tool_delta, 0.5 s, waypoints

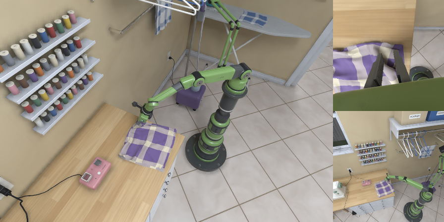R -115 1057 740, -40 92 6, 16 0 99, 26. Camera 1866, 5 78 62, 100 -6 0

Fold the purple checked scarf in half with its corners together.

R483494541500501499500
